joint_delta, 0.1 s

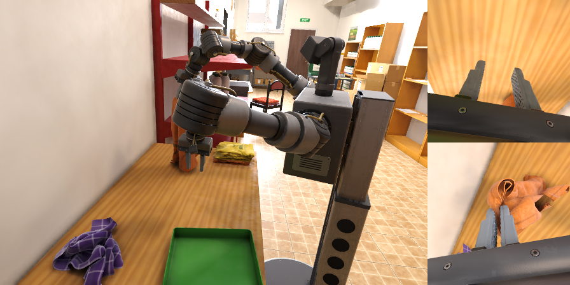R joints 128 -8 -114 57 -72 24 12, 667 5 1179, 46 5 -89, -49 -82 -30, 7. L joints 121 55 -108 131 -72 15 88, 428 290 996, 9 -19 -98, 98 18 6, 40. Torso joints 684. Base. Camera 42 1035 1414, 37 -86 -36, -91 -41 4

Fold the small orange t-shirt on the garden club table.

R501501501502499499502501 L500501501503500499505500 B500500561
